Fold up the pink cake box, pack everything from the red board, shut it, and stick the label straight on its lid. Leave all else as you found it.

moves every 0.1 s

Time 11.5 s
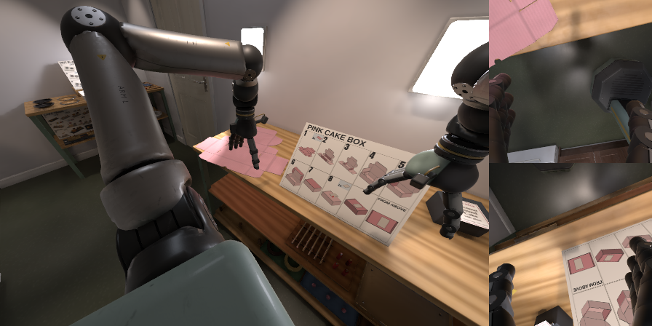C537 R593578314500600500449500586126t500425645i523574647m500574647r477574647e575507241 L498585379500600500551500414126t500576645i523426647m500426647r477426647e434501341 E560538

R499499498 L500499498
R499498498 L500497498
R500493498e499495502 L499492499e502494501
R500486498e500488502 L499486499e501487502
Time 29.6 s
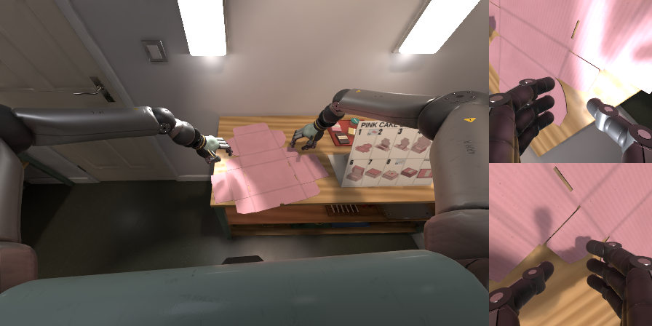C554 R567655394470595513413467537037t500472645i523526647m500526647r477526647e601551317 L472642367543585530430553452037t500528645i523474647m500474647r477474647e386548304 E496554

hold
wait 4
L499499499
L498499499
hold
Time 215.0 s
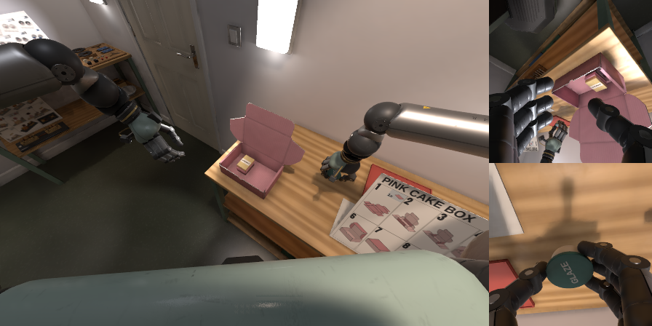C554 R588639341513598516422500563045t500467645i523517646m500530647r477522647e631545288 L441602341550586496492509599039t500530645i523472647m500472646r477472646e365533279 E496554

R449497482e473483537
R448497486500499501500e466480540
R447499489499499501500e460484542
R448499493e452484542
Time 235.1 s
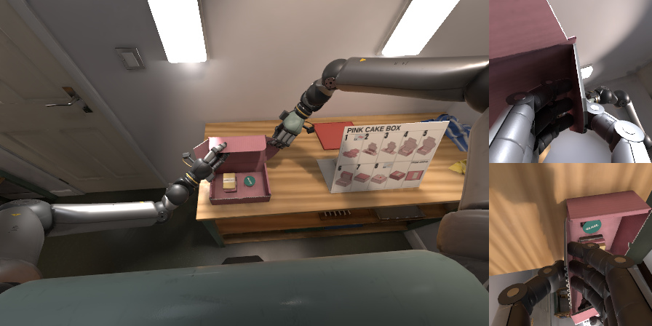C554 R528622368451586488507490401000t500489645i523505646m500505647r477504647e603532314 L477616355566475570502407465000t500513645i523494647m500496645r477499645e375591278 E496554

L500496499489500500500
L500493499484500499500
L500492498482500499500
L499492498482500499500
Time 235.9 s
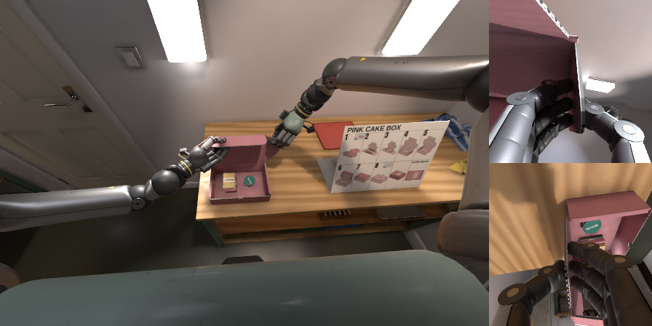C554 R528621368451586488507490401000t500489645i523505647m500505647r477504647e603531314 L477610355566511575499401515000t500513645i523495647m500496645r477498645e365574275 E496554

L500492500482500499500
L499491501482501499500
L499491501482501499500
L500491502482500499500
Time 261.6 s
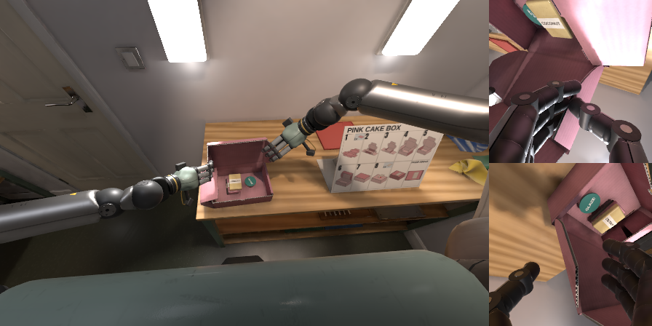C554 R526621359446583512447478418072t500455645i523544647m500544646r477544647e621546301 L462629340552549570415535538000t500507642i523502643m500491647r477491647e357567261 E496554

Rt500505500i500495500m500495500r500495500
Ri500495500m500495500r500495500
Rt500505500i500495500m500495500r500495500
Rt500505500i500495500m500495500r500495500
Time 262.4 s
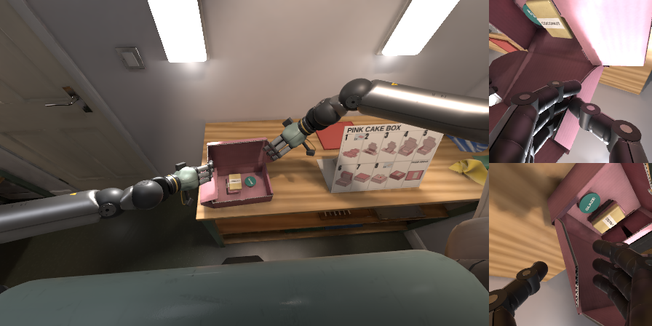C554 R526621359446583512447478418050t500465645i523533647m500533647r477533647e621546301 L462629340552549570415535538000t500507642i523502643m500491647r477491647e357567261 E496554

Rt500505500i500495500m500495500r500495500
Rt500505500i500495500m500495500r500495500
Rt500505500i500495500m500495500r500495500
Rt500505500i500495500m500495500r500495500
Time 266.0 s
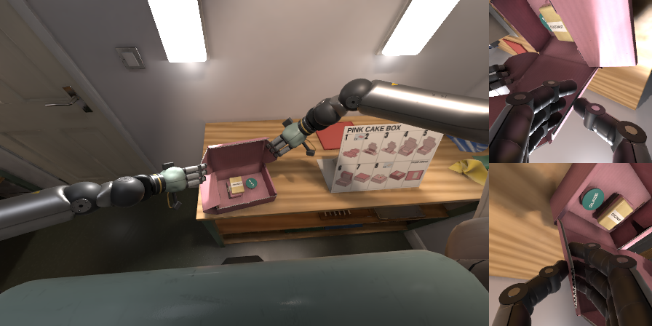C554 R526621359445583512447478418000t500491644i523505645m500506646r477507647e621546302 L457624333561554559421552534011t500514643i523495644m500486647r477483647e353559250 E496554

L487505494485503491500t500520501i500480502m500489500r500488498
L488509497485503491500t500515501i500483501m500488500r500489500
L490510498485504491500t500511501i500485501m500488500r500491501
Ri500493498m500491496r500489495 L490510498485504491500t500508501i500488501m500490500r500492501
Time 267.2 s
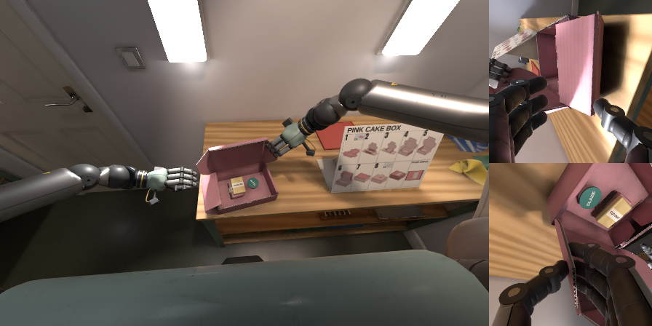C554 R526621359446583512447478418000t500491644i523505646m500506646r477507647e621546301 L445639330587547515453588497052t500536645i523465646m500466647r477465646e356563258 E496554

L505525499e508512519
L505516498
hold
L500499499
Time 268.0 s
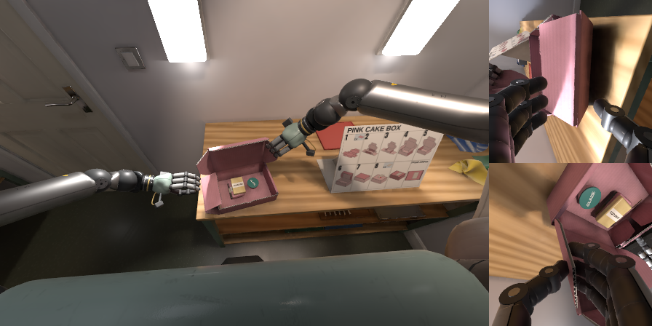C554 R526621359446583512447478418000t500491644i523505646m500506646r477507647e621546301 L446648330588545512455589494052t500536645i523465646m500466647r477465646e358567262 E496554

L518505486500492502500
L522505485499491503500
L524503489499493504500
L523499496499496505500
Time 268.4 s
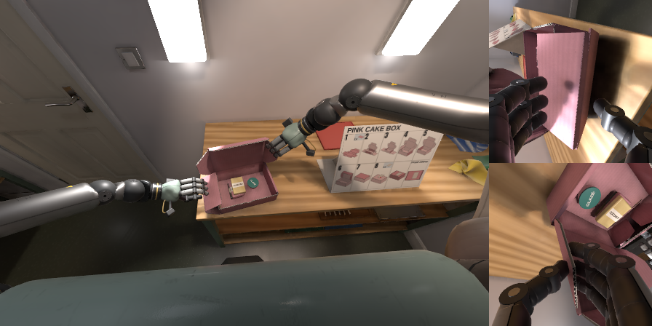C554 R526621359446583512447478418000t500491644i523505646m500506646r477507647e621546302 L453650325585548520453588489052t500536645i523465646m500466647r477465646e357568259 E496554

L521495501499498506500
L519493504498500508500
L519493504497500510500
L519494504497500511500
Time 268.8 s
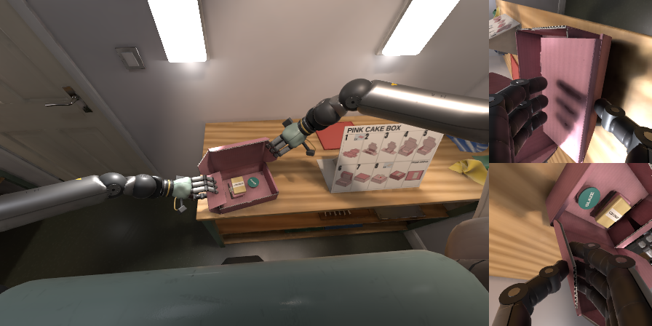C554 R526621359446583512447478418000t500491644i523505646m500506646r477506646e621546301 L463649326578559521443580484053t500537645i523465646m500466647r477465646e359568265 E496554

L519496504497500512500t500499500e511496528
L516501504498500511500e513497529
L512508503498500509500
L507513501498500508500
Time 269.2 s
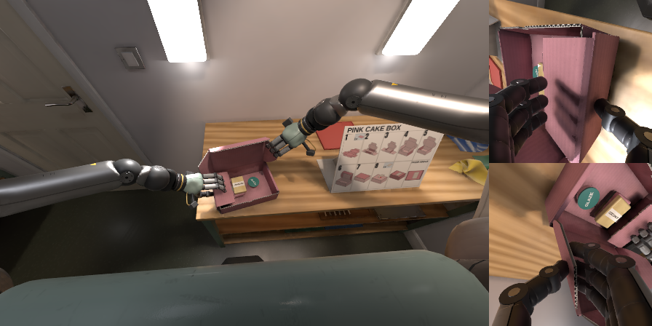C554 R526621359446583512447478418000t500491644i523506647m500506646r477506646e621546301 L469650328567572518431570482053t500537645i523465646m500466647r477465646e364567275 E496554

L504514499498500507500
L502509499499500504500
L501503499500500502500
Rt500515493i500492496 Lt500499500
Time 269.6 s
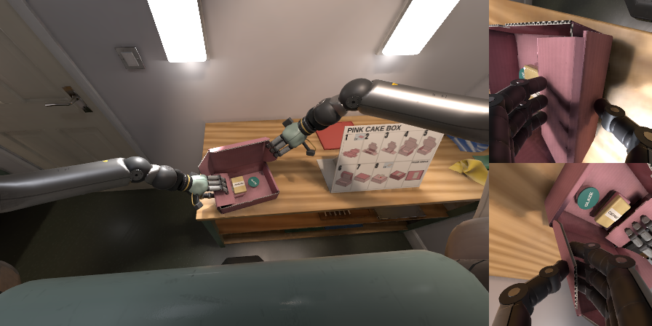C554 R526621359446583512447478418000t500491644i523506647m500506646r477506646e621546301 L470654328562576517426564480053t500536645i523465646m500466647r477465646e366568279 E496554

Lm500499499
hold
Lt500498500
L500500499
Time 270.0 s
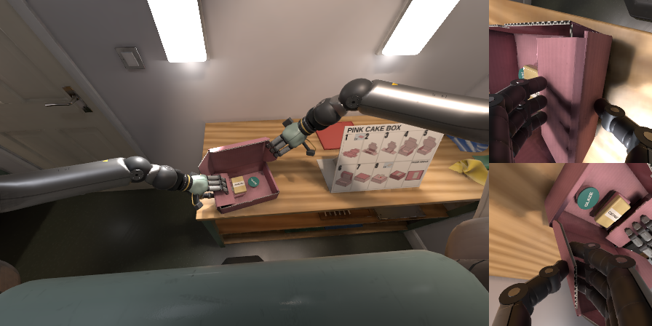C554 R526621359446583512447478418000t500490644i523506646m500506646r477506646e621546301 L470654328562577517426564480053t500536645i523465646m500465646r477465646e366568280 E496554

hold
L500500499
Lt500499500
L500500499i500501500
hold
L502499499500500503500
L505498499500499508500
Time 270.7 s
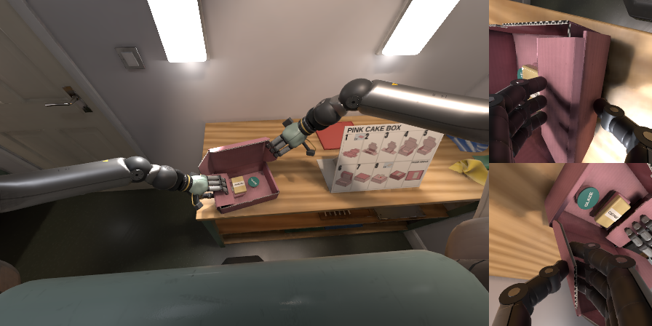C554 R526621359446583512447478418000t500490644i523506646m500506646r477506646e621546301 L470654328561578517425563480053t500536645i523465646m500465646r477465646e367568280 E496554

L507496500500498512500
L508496500500498514500
L507498501500498514500
L506502500499499514500
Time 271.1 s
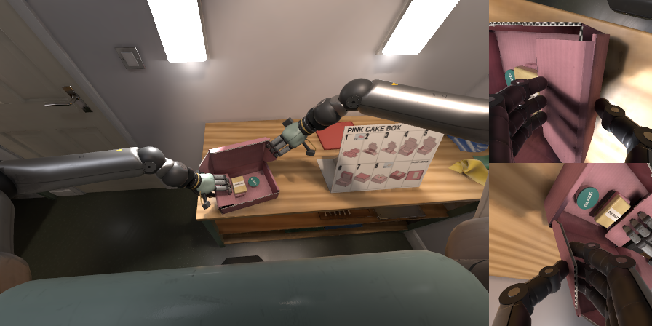C554 R526621359446583512447478418000t500490644i523506646m500506646r477506646e621546301 L472654328547586518416550478054t500537645i523466646m500465646r477465646e374566290 E496554

L503504499498499514500
L499507498497499513500
L494507497498499510500
L488505496
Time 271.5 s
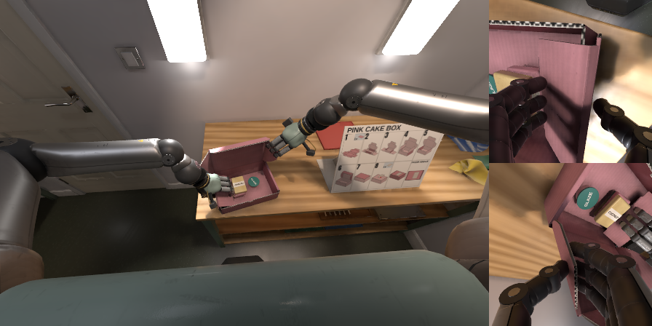C554 R526621359445583512447478418000t500490644i523506646m500506646r477506646e620546301 L472657328528595515408531475053t500536645i523465646m500465646r477465646e383565300 E496554

L488503496t500500499m500501501e494497496
L492502496t500501500
Lt500501500
Li500503500
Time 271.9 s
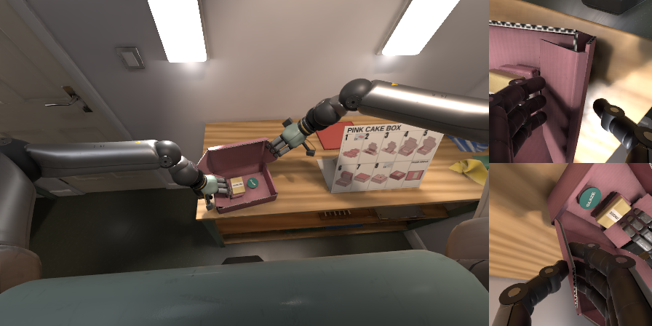C554 R526621359446583512447478418000t500491644i523505646m500506646r477507647e621546301 L469658327527595516408531475054t500536645i523464647m500464647r477465646e381564299 E496554

Lr500501500
L500499499i500504500
Rr500488494 Lm500502499
Lt500481500i500499500m500499500r500511501
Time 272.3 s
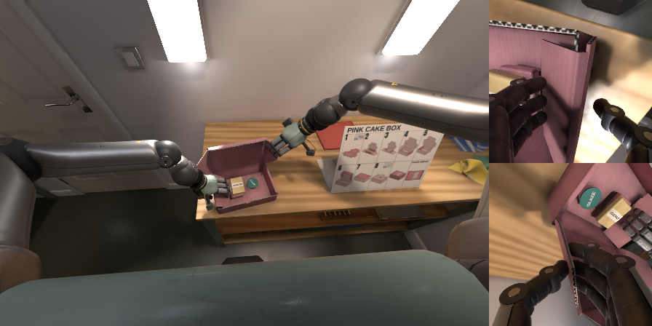C554 R526621359446583512448478418000t500491644i523505646m500506646r477507647e620546301 L469657327527595515408531475053t500536645i523465647m500465647r477466646e381564299 E496554

Lt500483502i500511500m500510500r500517497
Lt500482501i500512501m500512501r500518496
Lt500483499m500518496r500517496
L500500499500500499500t500480497m500518495r500511497
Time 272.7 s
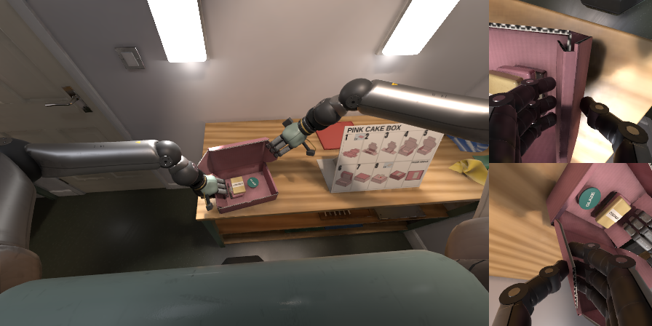C554 R526621359446583512447478418000t500491644i523505646m500506646r477506646e621546301 L469658327527595515408530475021t500517647i523475648m500479646r477480645e381564299 E496554

Lt500479496m500518494
Lt500478494m500517493r500508497
Lt500478492m500517492r500508497
Ri500491495 Lt500481491m500517492r500510496
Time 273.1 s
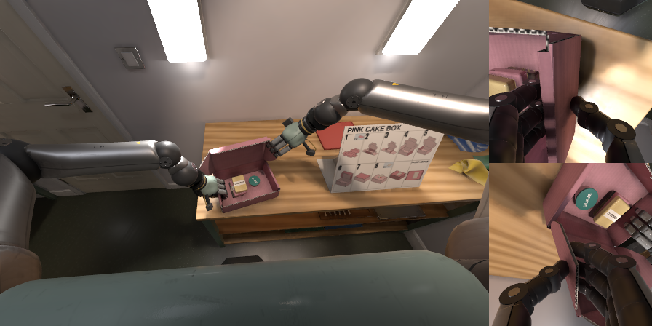C554 R526621359446583513447478418000t500491644i523506647m500506646r477506646e621546301 L469658327528595515408531475005t500507646i523476648m500485644r477484643e381564298 E496554

Lt500484489
L500498500
hold
hold
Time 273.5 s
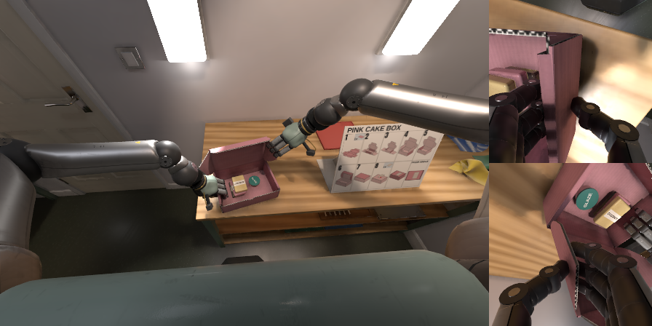C554 R526621359445583513447478418000t500491644i523507646m500506646r477505646e621546301 L469658327528595515408531476005t500508645i523476648m500486643r477486643e381564298 E496554

Ri500490495r500491496
L500500499500499502500t500500501i500507499m500494504r500492504
L501502499498499507500i500508499
L502504500497499510500i500508499m500494503
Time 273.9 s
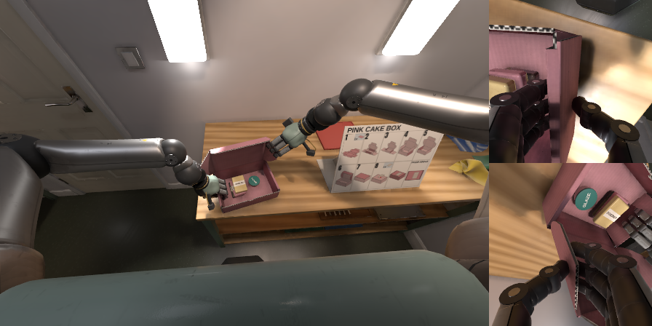C554 R526621359446583513447478418000t500491644i523507646m500506646r477505646e621546301 L469658327521597513406524474012t500510646i523481647m500481647r477480646e384564301 E496554

L502505500497499511500t500498499i500502499m500499500r500498501
L502506500497499512500t500492496i500503498m500503499r500503499
L501506499497499512500t500487494i500506498m500506498r500506498
L501505499497499509500t500484493i500508498m500508498r500508498
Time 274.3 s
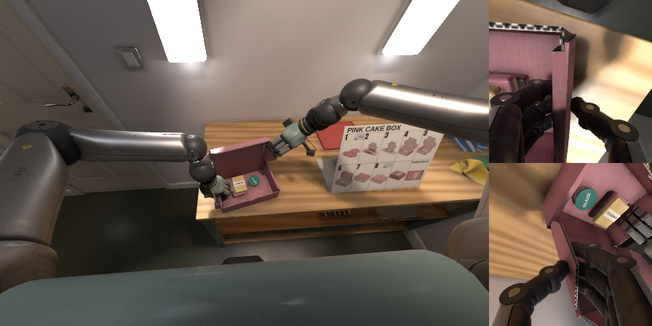C554 R526621359445583513447478418000t500491644i523507646m500506646r477505646e621546301 L469660328507599510404509472007t500508644i523483646m500483646r477481646e397563310 E496554

Lt500487494i500507498r500505499
Lt500489495i500507498
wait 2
Lt500482490i500511497m500509497r500507498
Lt500473482i500516493m500515494r500512495
L501503499i500517493r500513495
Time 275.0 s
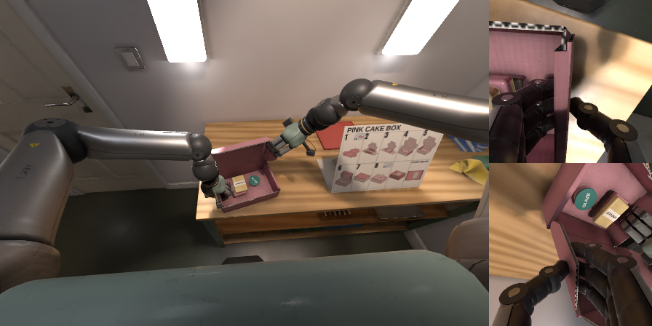C554 R526621359445583513447478418000t500491644i523507646m500506646r477505646e621546301 L469661328503600508404505472003t500505643i523484646m500485645r477485645e400562311 E496554

L501504499t500473482m500515494
L501505499
Ri500489494
L501506499i500516494
L501507499
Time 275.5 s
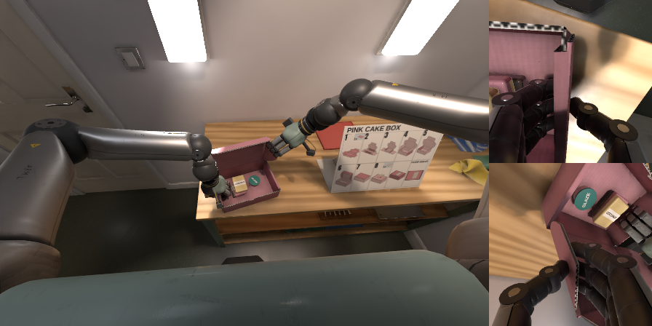C554 R526621359445583513447478418000t500491644i523507646m500506646r477505646e621546301 L469661328503600508404506472003t500505643i523485646m500485645r477485645e400563312 E496554

hold
hold
Rt500508497i500494497m500495498r500496498 L501505499t500477486i500514495m500511496r500509497
Rt500499500i500500501m500499500r500499500 L501504499t500482490i500511497m500508498r500506498
Ri500501500m500501500r500501500 L501503500t500485492i500509497m500507498r500505499
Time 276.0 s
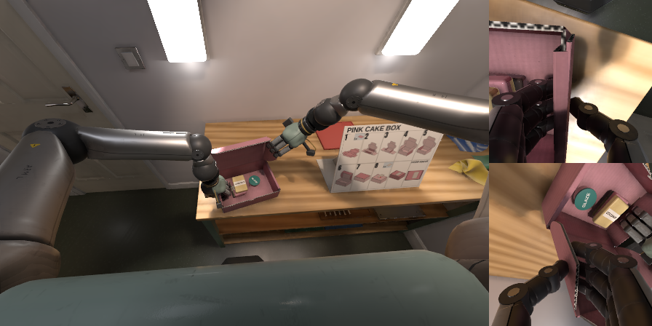C554 R526621359445583513447478418000t500489644i523508647m500507647r477506646e621546301 L469661328503600508404506472003t500505643i523484646m500484646r477485645e400563312 E496554

R500497499 L501502500t500487494i500508498m500506499r500503499
R507486496t500500499i500500499m500501500r500502500 Lt500488495i500507498m500505499
R516477491500499501500t500499500i500501499m500502500r500502500 L500502499t500489495i500506498r500502499
R524480479502495504500t500496500i500505500m500505500r500505500 Lt500490495m500504498
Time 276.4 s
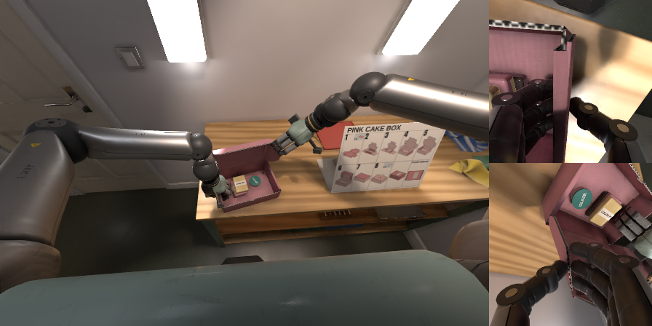C554 R531615356444582512449477417003t500488644i523509646m500508646r477508646e624545298 L470661328504600508404506472004t500506644i523484646m500484646r477483645e400563311 E496554

R528489468503490508500t500491500i500510500m500510500r500511500 Lt500491496
R524500460503487510500t500488500i500512500m500512500r500513500 Li500505498
R516509457504486511500t500487500i500513500m500513500r500514500 Lt500492497m500504499
R499516457504486511500t500487500i500513500m500513500r500513500 Li500505499r500502500
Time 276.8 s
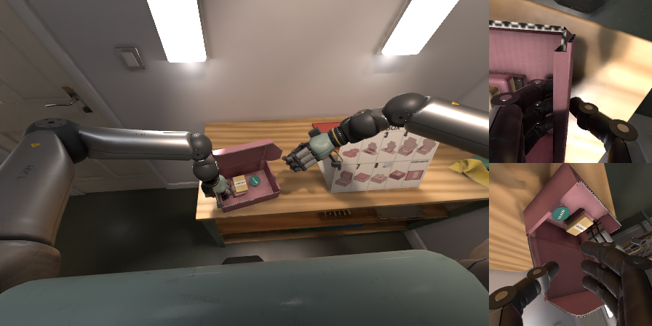C554 R539615342433574506466476409024t500477644i523520646m500520646r477520646e635549279 L469661328503600508404506472005t500506644i523484646m500483646r477483645e400563312 E496554

R482520458503486511500t500487500i500512500m500513500r500513500
R470521462503487510500t500487500i500512500m500512500r500512500e500509502
R465522464503488509500t500487500i500512500m500512500r500512500e496508511
R463522466503488509500t500487500i500512500m500512500r500512500 Lr500503499
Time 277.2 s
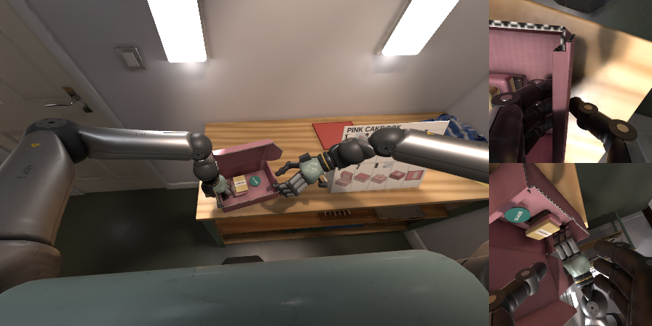C554 R526625323421561493491478403057t500461645i523536646m500536647r477536646e636553277 L469661328503600508404506472005t500506644i523483646m500483646r477483646e400563312 E496554

R463521467503489509500t500487500i500512500m500512500r500512500
R463519469503490508500t500487500i500512500m500512500r500512500
R462517472503490507500t500487500i500512500m500512500r500512500
R460515477503491507500t500487500i500512500m500512500r500512500
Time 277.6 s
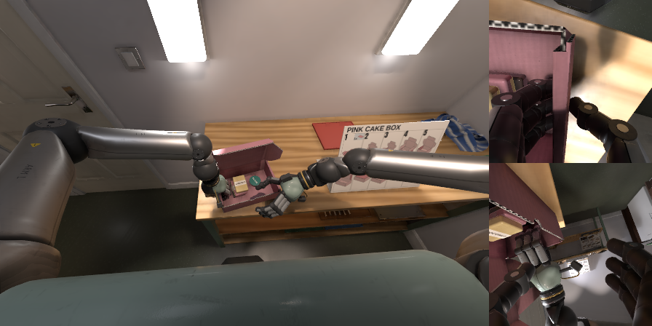C554 R512633311417553484507481402082t500449645i523549647m500549647r477549646e631560286 L469661328503600508404506472005t500506644i523483646m500483646r477483646e400563312 E496554

R459514480502492506500t500487500i500512500m500512500r500511500
R460512482502493506500t500488500i500511500m500511500r500511500e475518529
R460512484502493506500t500487500i500511500m500511500r500511500
R462511485502495504500t500489500i500511500m500511500r500511500
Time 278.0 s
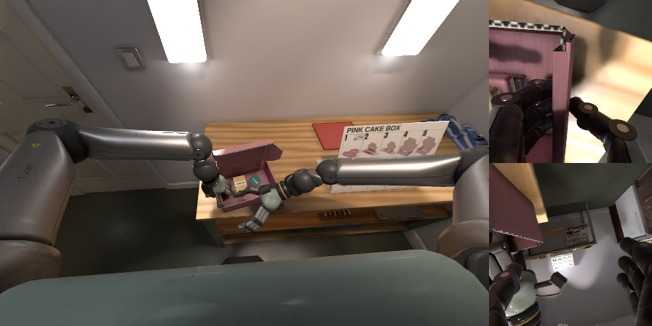C554 R492639303415545475521486403115t500432645i523565647m500565647r477565647e620568299 L470661328503600508404506472005t500506644i523483646m500483646r477483646e400563312 E496554

R465509487502496503500t500494500
R471506489501498502500t500497500
R478504492
R488502495
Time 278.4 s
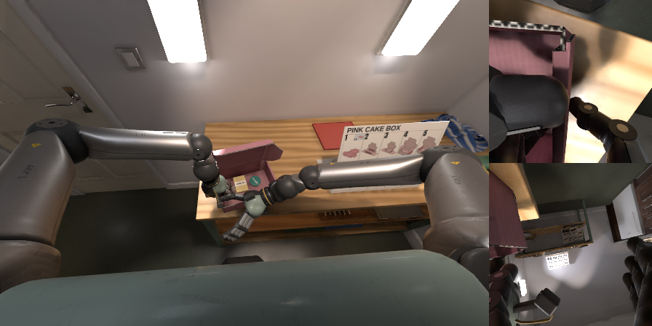C554 R482642299414544473524488404125t500428645i523571647m500571647r477571646e611575305 L470661328504600508404506472005t500506644i523483646m500483646r477483646e400563312 E496554

hold
hold
hold
R501504500
R502509500
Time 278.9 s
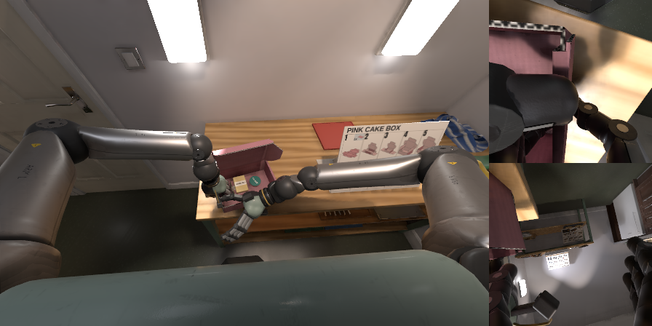C554 R481643299414544473524488404126t500427645i523571647m500571647r477571646e610576306 L470661328503600508404506472005t500506644i523483646m500483646r477483646e400563312 E496554

R502510500
R501510500
R501511500
R502513499
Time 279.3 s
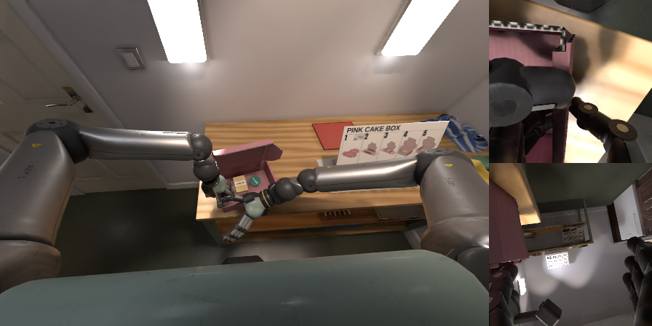C554 R481646299413543474524490404125t500428645i523571647m500571647r477571646e610578305 L469661328503600509404506472005t500506644i523483647m500483646r477483646e400563312 E496554

hold
R502511500
hold
Rt500498499
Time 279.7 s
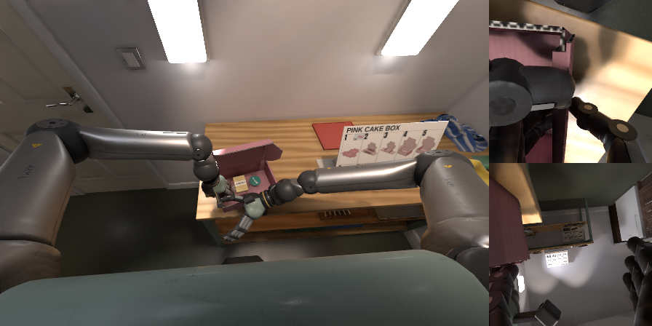C554 R481646300413542475525493403124t500429645i523571647m500571647r477571646e610579305 L469661329503600509404506472005t500505644i523483647m500483646r477483646e400563312 E496554

R502510499
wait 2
R502511500
R503512500t500497499
R503513500
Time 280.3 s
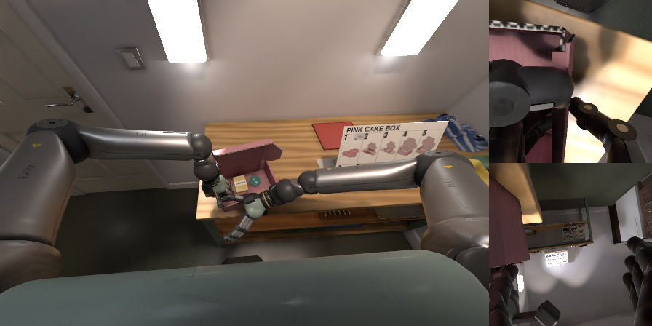C554 R481646300413542475525494403124t500429645i523571647m500571647r477571646e610579305 L469661329503600509404506472005t500505644i523483647m500483646r477483646e400563312 E496554

R503514500
hold
hold
hold
hold
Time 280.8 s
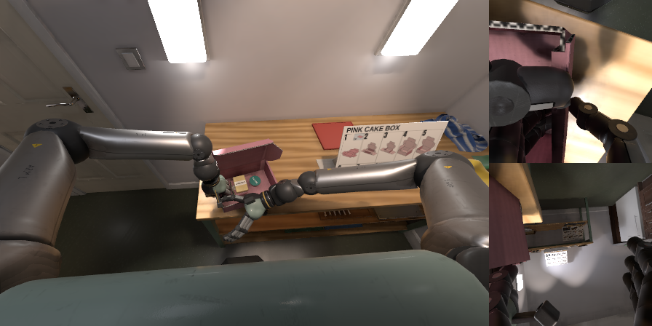C554 R481647300413542475525495403125t500428645i523571647m500571647r477571646e610579305 L469661329503600509404506472005t500505644i523483647m500483646r477483646e400563313 E496554

hold
Rt500496500
hold
Rt500496499
hold
